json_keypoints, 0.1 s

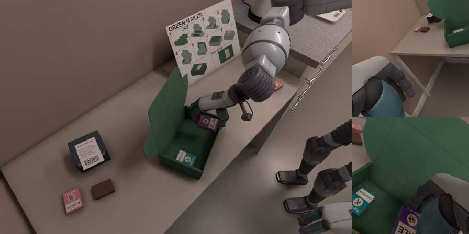R 746 36 926, -1 -1 -100, 94 -34 -1, 70, tips 22 13 153, 30 103 155, 6 103 154. L 481 400 957, 7 1 -100, -99 -13 -7, 47, tips 21 -25 153, 30 -91 155, 6 -92 155. Base. Camera 870 528 1628, 0 -59 -81, -100 0 0
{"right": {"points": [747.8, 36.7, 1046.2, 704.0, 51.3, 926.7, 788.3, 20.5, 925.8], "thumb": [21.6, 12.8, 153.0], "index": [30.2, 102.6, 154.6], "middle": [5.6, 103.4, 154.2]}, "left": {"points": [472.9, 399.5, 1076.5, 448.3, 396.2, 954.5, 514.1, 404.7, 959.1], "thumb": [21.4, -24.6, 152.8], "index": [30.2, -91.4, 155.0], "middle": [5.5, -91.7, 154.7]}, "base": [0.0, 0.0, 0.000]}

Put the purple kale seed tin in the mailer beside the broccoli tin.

{"right": {"points": [786.0, 66.1, 1044.1, 751.4, 79.5, 923.9, 821.2, 51.2, 924.3], "thumb": [22.5, 30.8, 151.2], "index": [30.0, 89.8, 153.6], "middle": [5.7, 97.2, 153.3]}, "left": {"points": [472.9, 399.8, 1076.7, 448.2, 396.2, 954.7, 514.5, 404.7, 959.4], "thumb": [21.5, -24.4, 152.8], "index": [30.2, -91.3, 155.0], "middle": [5.5, -91.7, 154.8]}}
